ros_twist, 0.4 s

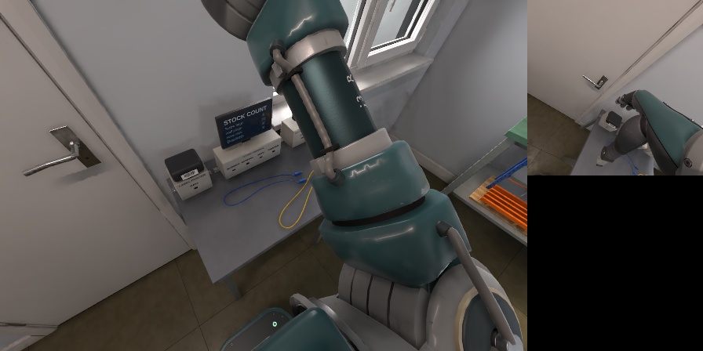R 431 136 543, 0 0 -100, 100 0 0, 96, tips 15 -12 123, 21 106 124, 4 106 125, -13 107 122, -28 104 102. Base. Head -33 52. Camera 117 -42 673, 52 -33 -79, -54 -84 0

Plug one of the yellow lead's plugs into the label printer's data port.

twist: {linear: {x: 0.000, y: 0.000, z: 0.000}, angular: {x: 0.00, y: 0.00, z: 0.00}}
gripper: {position: 0.084}
thumb: {thumb_x: 0.000, thumb_y: 0.000, thumb_z: 0.000}
index: {index_x: -0.010, index_y: 0.000, index_z: 0.000}
middle: {middle_x: 0.001, middle_y: -0.112, middle_z: -0.041}
ring: {ring_x: 0.001, ring_y: -0.090, ring_z: -0.015}
little: {little_x: 0.005, little_y: -0.056, little_z: 0.012}
cmd_vel: {linear: {x: 0.000, y: 0.000}, angular: {z: 0.000}}
head: {pan: 0.00, tilt: 0.00}
